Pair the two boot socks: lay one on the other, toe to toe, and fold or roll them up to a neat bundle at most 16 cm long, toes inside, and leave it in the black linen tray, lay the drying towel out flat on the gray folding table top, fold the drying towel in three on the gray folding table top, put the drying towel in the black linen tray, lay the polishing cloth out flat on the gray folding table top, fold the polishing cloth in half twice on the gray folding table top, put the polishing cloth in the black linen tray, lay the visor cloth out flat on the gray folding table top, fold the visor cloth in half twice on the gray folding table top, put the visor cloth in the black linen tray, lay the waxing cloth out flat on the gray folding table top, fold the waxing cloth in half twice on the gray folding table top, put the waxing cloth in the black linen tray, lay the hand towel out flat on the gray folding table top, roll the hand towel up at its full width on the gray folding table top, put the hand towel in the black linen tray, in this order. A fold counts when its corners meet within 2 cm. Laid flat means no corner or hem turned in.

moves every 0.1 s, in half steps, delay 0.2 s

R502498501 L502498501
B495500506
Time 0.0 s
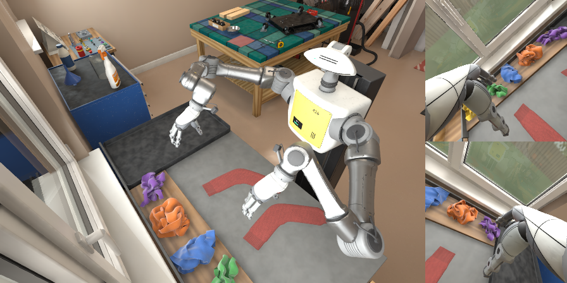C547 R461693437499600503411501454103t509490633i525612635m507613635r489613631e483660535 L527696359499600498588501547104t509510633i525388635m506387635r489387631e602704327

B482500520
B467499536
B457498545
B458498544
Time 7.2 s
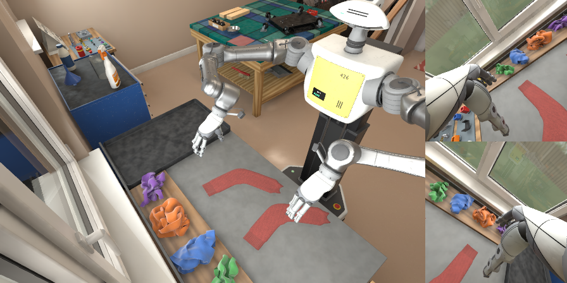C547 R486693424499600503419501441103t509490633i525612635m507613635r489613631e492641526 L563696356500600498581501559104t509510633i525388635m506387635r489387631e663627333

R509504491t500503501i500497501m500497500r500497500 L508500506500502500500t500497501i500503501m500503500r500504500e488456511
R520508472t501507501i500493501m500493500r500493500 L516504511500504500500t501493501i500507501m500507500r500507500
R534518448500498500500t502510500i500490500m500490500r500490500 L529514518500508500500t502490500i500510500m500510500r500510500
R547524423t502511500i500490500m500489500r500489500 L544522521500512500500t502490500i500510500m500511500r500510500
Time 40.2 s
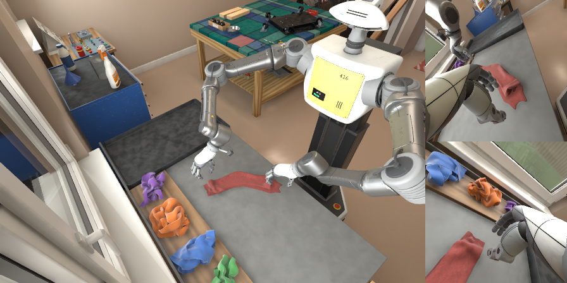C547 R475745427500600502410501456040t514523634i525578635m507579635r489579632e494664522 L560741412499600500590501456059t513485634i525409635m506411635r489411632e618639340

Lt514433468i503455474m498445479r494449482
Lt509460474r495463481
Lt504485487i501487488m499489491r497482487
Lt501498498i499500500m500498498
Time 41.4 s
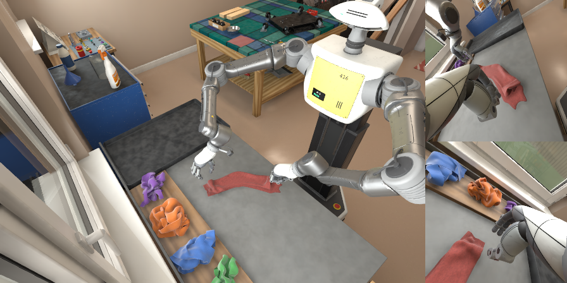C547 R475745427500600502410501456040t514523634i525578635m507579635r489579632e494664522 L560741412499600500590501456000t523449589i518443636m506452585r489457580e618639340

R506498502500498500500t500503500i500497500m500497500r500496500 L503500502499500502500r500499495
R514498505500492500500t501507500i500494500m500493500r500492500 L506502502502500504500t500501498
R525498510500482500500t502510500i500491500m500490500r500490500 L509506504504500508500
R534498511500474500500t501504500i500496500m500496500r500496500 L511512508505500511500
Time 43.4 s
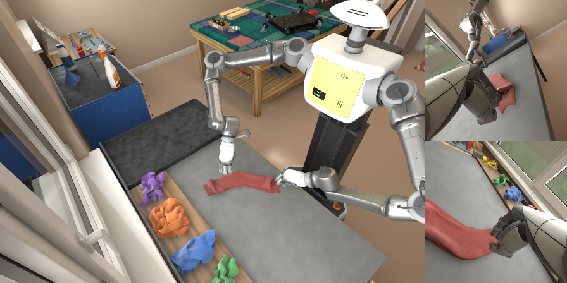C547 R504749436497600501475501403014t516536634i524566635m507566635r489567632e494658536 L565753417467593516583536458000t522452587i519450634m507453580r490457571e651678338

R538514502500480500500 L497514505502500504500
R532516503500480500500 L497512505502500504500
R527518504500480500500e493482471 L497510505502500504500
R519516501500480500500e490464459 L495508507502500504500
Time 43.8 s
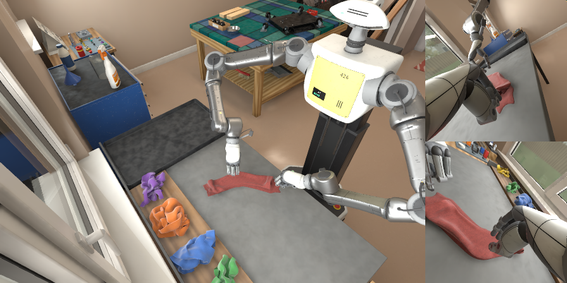C547 R512752437498600501489501401014t516536634i524566635m507566635r489567632e494658534 L564757417465592517582539459000t522452587i519450634m507453580r490457571e655684341

R512514501501484498500e492468455 L493506507
R506514502e496482468 L489504509
R503516502 L485502511499500502500
R504516501e499502480 L482500515
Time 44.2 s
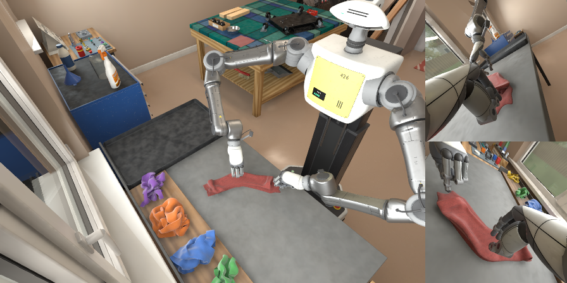C547 R515756437497600501502501400014t516535634i524566635m507566635r489567632e493653528 L563758418463591519581542459000t522452587i519450634m507453580r490457571e657689343

R503516502e499500480 L480498515
R502516501e499500480 L477498516e461500504
R503514500e499500480 L477500516
R503512500 L481500513
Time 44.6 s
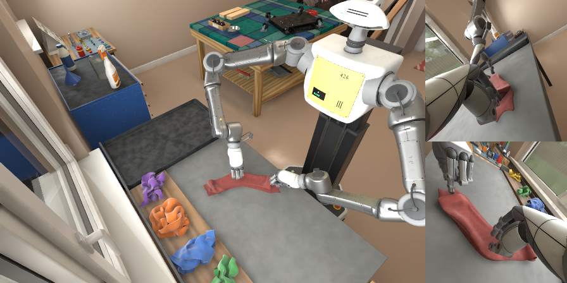C547 R515759437498600501502501400014t516535634i524566635m507566635r489567632e492653525 L558759421462591518581542459000t522452587i519450634m507453580r490457571e652690344

R502506501e499496487 L489498509
hold
hold
hold
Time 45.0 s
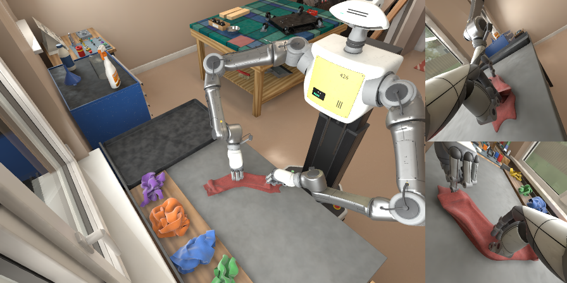C547 R515762437498600501502501400014t516535634i524566635m507566635r489567632e492654523 L555759423462591518581542459000t522452587i519450634m507453580r490457571e646691345

L500498500
hold
hold
hold
hold
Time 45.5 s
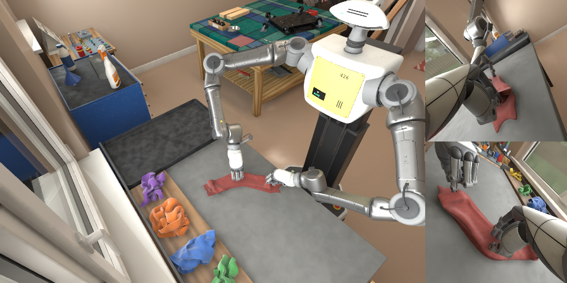C547 R515762437498600501502501400014t516535634i524566635m507566635r489567632e492653522 L555759423462591518581542459000t522452587i519450634m507453580r490457571e646690345

R503500500e499496487 L498498503
R503504500e500494483
R503506500e500494483 L497500505
R504506501 L498502503
R503506502e499498487 L500506503
L502506501
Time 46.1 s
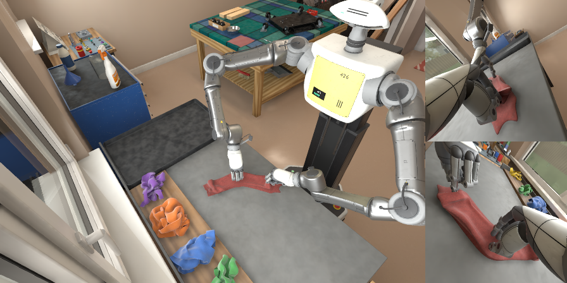C547 R515763437498600501502501400014t516535634i524566635m507566635r489567632e492653521 L554759423462591518581542459000t522452587i519450634m507453580r490457571e645690345

L503506502
Rt500499500 L502504501
hold
hold
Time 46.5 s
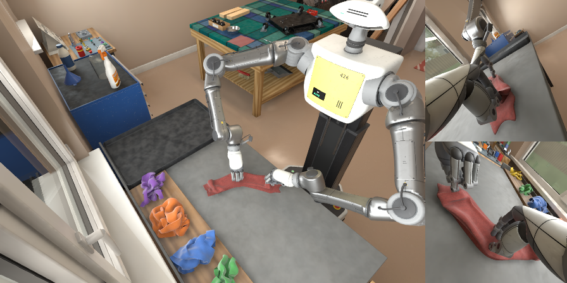C547 R515764437498600501502501400014t516536634i524566635m507566635r489567632e492653520 L554761424462591518581542459000t522452587i519450634m507453580r490457571e645692346

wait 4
Rt500500501
hold
hold
hold
Rt500499500
hold
hold
R503500502 L503498502
hold
hold
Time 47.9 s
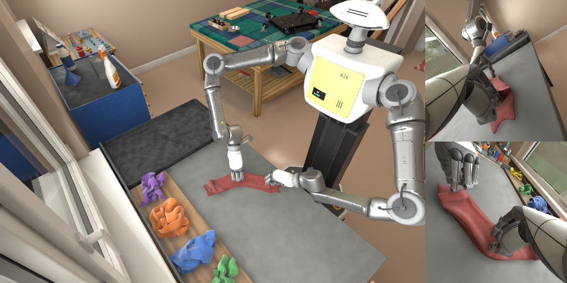C547 R515764437498600501502501400015t516535635i524566635m507566635r489567632e492653520 L554761424462591518581542459000t522452587i519450634m507453580r490457571e645692346

Rt500499499m500501500
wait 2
Rr500499500 L503498500
Rt500506499i500498499m500498499r500495500 L506498499
Rt501512497i500494498m500497499 L510498497
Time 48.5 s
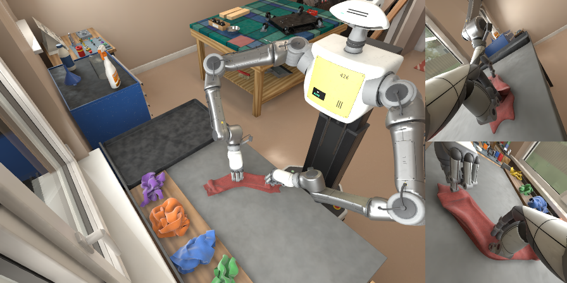C547 R515764437498600501502501400015t516535634i524566635m507567635r489567632e492653520 L554761424462591518581542459000t522452587i519450634m507453580r490457571e646692346

Rt502518494i499491497m500495498 L511498495
Rt501513496i499494498 L511498495
Rt499505499i500498500m500498500r500499500 L511498495
Rt498498501i500500501m500500501 L509498494
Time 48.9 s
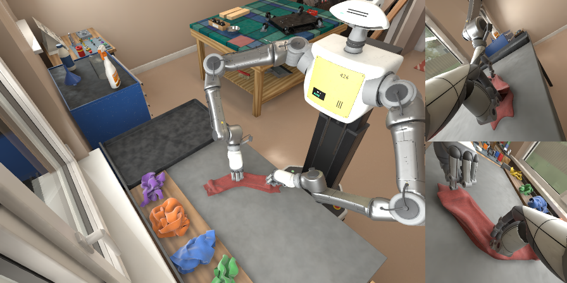C547 R515764437498600501502501400001t518545631i524561633m507564634r489562632e492653520 L555761423462591518581542459000t522452587i519450634m507453580r490457571e647692345

Rt498496502i500500501r500498500 L509498494
Rt498495502i500501501r500498500 L511500495
Rt499495502r500498500 L512500496
Rm500500501r500498500 L511498498
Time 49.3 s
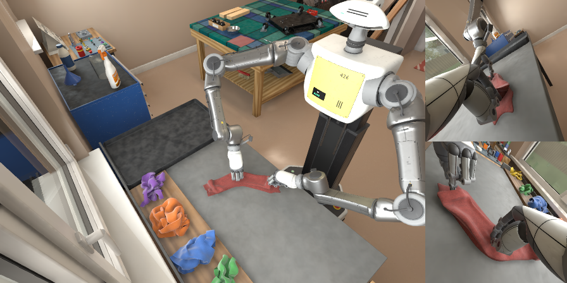C547 R515764437498600501502501400000t518547631i524561634m507562634r489561632e492653520 L557761422462591518581542459000t522452587i519450634m507453580r490457571e650692345

Rt499497501 L510496497
Rt499497501i501501501 L507498497
Rr500499500
hold
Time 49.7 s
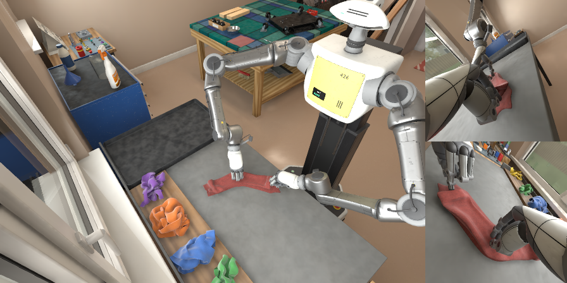C547 R515764437498600501502501400003t517542633i524561635m507562635r489559632e492653520 L559761421462591518581542459000t522452587i519450634m507453580r490457571e653692345

Rr500499500
hold
L502498501
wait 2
L499496502
R503502500 L496494502e487494498
L494492505
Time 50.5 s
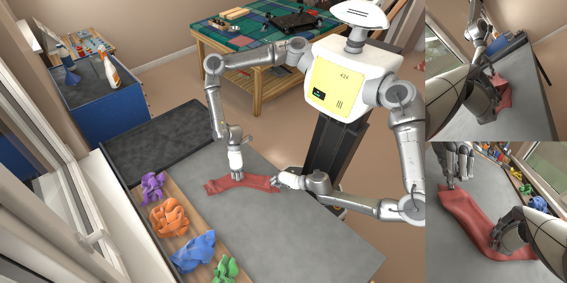C547 R515764437498600501502501400005t517540634i525562635m507562635r489558632e492653520 L560761420462591518581542459000t522452587i519450634m507453580r490457571e653692345

R503502502 L493492507
L490494510
L488498511
L488500511
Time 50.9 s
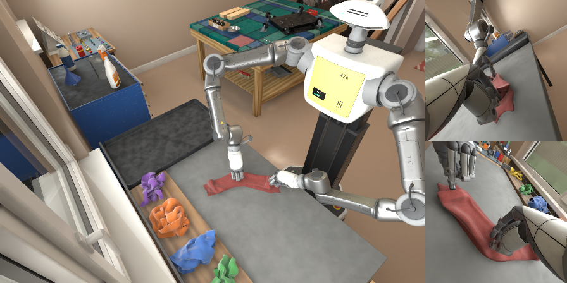C547 R515764437498600501502501400005t517540634i525561635m507562635r489558632e492653520 L558760421462591518581542459000t522452587i519450634m507453580r490457571e651691344

L488498511
L488498511
L490500510
L495502507
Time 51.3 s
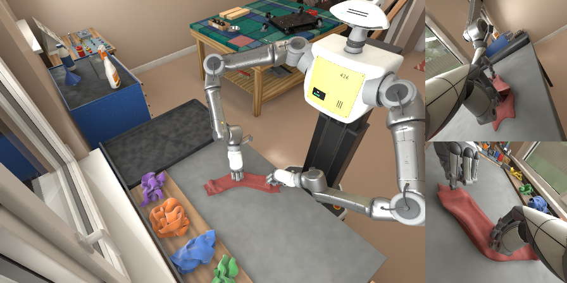C547 R515764437498600501502501400005t517540634i525561635m507562635r489558632e493653520 L555760423462591518581542459000t522452587i519450634m507453580r490457571e647691345

L498504503
L499506502
L502506501
L502504501
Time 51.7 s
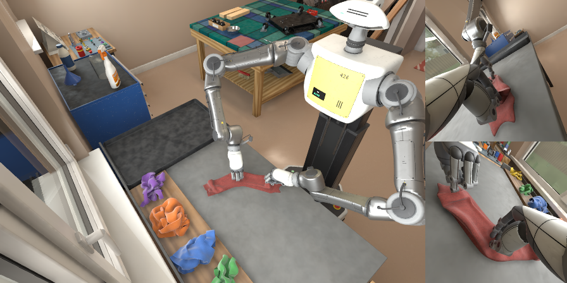C547 R515764437498600501502501400005t517540634i525561635m507562635r489558632e492653520 L554760424462591518581542459000t522452587i519450634m507453580r490457571e645692346

hold
hold
Li500498501
hold
hold
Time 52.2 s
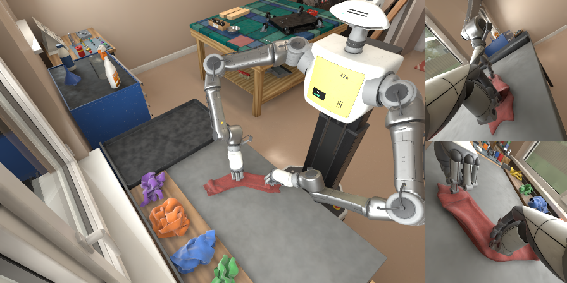C547 R515764437498600501502501400005t517540634i525561635m507562635r489558632e493653520 L553761424462591518581542459000t522452587i519450634m507453580r490457571e645693346

L502500501
hold
L502502501i499499500
hold
hold
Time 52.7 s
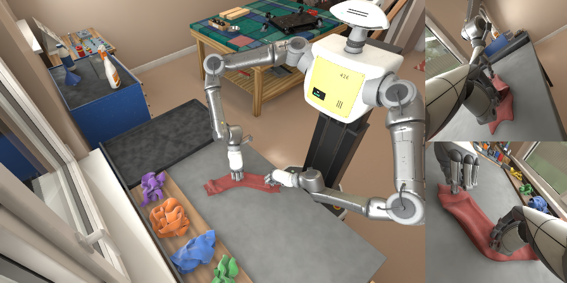C547 R515764437498600501502501400005t517540634i525561635m507562635r489558632e492653520 L554762424462591518581542459000t522452587i519448635m507453580r490457571e645693346

L500500500i500501500
Li500502500
Li500501500
L502500501
hold
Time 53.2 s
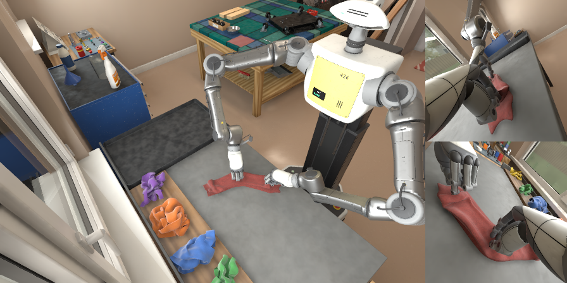C547 R515764437498600501502501400005t517540634i525561635m507562635r489558632e492653520 L554762424462591518581542459000t522452587i518448635m507453580r490457571e646694346

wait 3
L503500500
L506500499i500501500
L508500499
L510500497
L511500495i500502499
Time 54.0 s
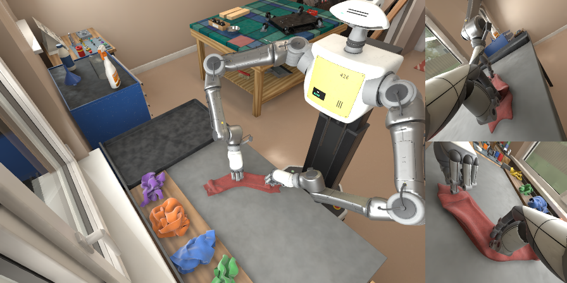C547 R515764437498600501502501400005t517540634i525561635m507562635r489558632e493653520 L554762424462591518581542459000t522452587i518447635m507453580r490457571e646694346

L512500494
L512500496i500503499
L512502496i500503499
L511500495
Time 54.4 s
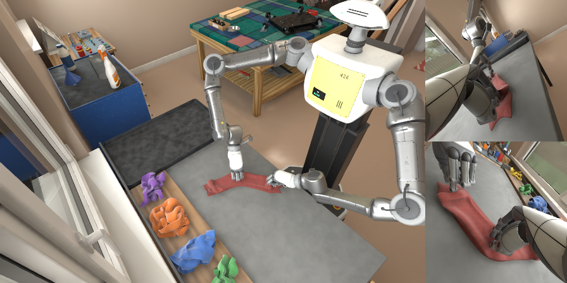C547 R515764437498600501502501400005t517540634i525561635m507562635r489558632e492653520 L556762423462591518581542459000t522452587i518447635m507453580r490457571e649694346

L509500494
L511500495
L510500497i500503499
L507500497
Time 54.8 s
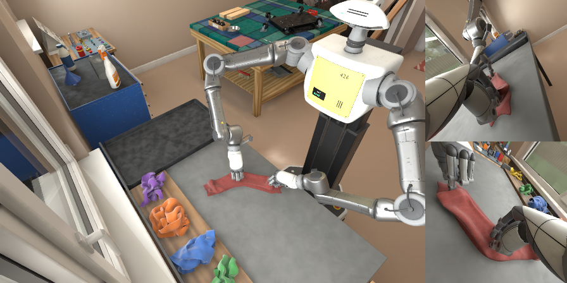C547 R515764437498600501502501400005t517540634i525561635m507562635r489558632e493653520 L558762422462591518581542459000t522452587i518448635m507453580r490457571e651694346

L506500499i501504498
hold
Li501504498
Li501505498
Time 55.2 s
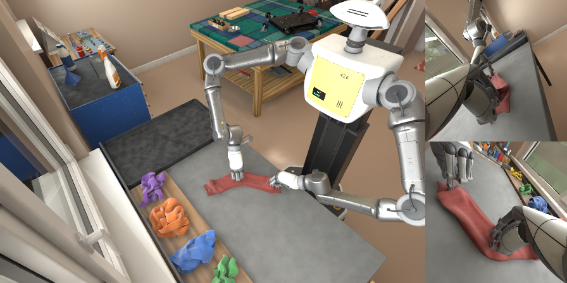C547 R515764437498600501502501400005t517540634i525561635m507562635r489558632e492653520 L559762421462591518581542459000t522452587i519448634m507453580r490457571e653694346

Li501506498
Li501507497
Li501508497
Li501507497
Li501507497
hold
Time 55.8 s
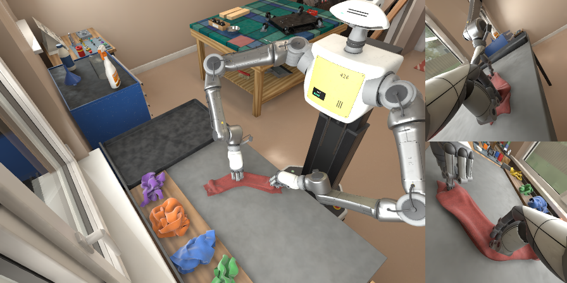C547 R515764437498600501502501400005t517540634i525561635m507562635r489558632e492653520 L559762421462591518581542459000t522452587i519452633m507453580r490457571e653694346

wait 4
L503500500
L504500498
L507500497
L511500498
L511500498i500503499
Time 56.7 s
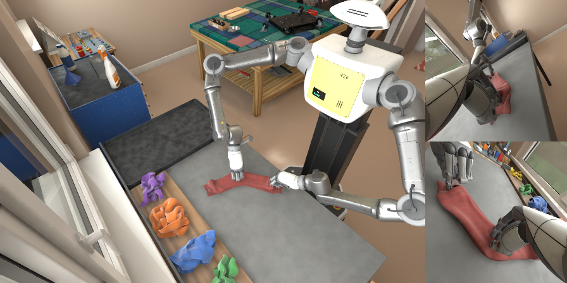C547 R515764437498600501502501400005t517540634i525561635m507562635r489558632e492653520 L559762421462591518581542459000t522452587i520456631m507453580r490457571e654694346

L511500498i500502499
L511500498
L512500496i501504498
L511500498i500501499
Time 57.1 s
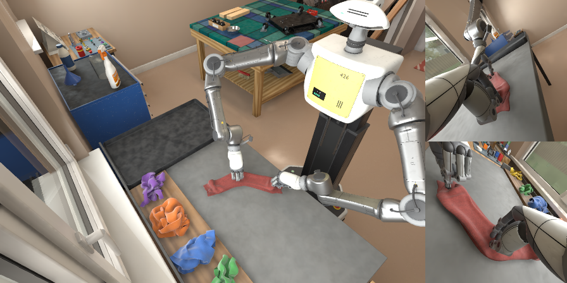C547 R515764437498600501502501400005t517540634i525561635m507562635r489558632e492653520 L561762421462591518581542459000t522453587i520455632m507453580r490457571e656694345

L511500498
L511500498
L508500499
L507500500
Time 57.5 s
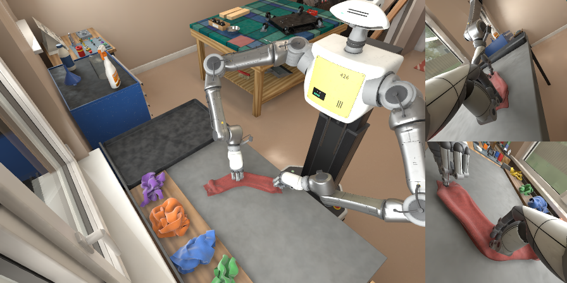C547 R515764437498600501502501400005t517540634i525561635m507562635r489558632e492653520 L563762420462591518581542459000t522452587i520455631m507453580r490457571e658694345

L506500499i500503499
hold
Li501504498
hold
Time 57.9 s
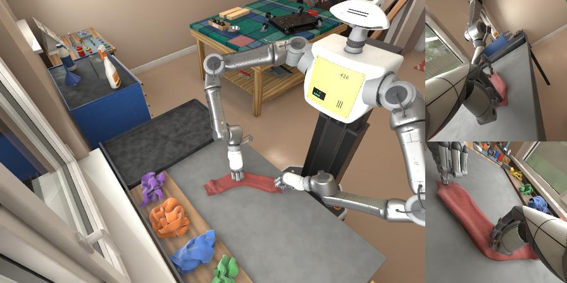C547 R515764437498600501502501400005t517540634i525561635m507562635r489558632e492653520 L565762419462591518581542459000t522452587i520454632m507453580r490457571e660694345

Li501504498
L502500501
hold
L502492501
L503482500i500504498
L503470500i499498501e486472485
L503464500i498492504
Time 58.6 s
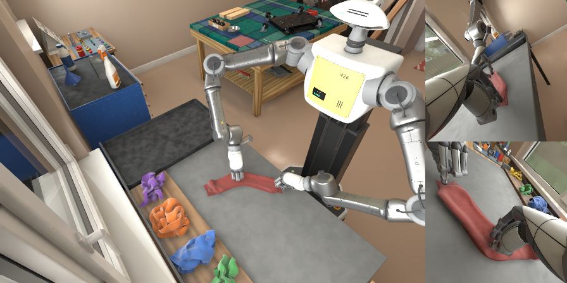C547 R515764437498600501502501400005t517540634i525561635m507562635r489558632e492653520 L565762419462591518581542459000t522452587i521457631m507453580r490457571e660693345

L501462496i498491504
L501464491i499494503
L503466485
L505466479
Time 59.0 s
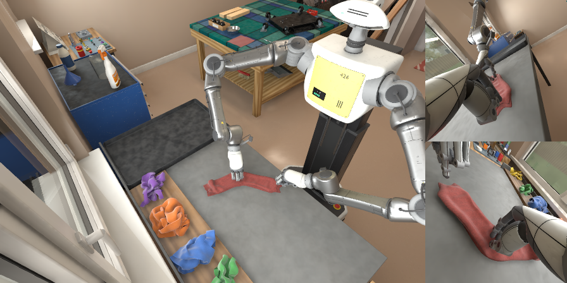C547 R515764437498600501502501400005t517540634i525561635m507562635r489558632e492653520 L565755418462591518581542459000t522452587i519450634m507453580r490457571e658687342

L505468472
L505472465
L505478469e523480492
L504486476
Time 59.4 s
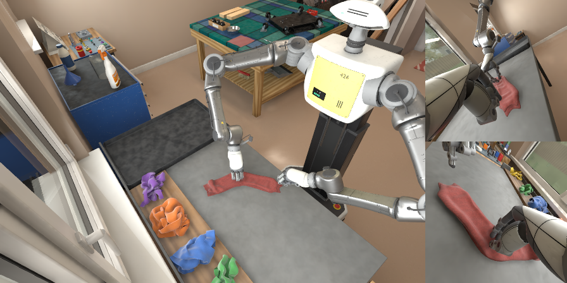C547 R515764437498600501502501400005t517540634i525561635m507562635r489558632e493653520 L566748414462591518581542459000t522452587i519449634m507453580r490457571e661680339

L502492487
hold
hold
L508494479500496497500
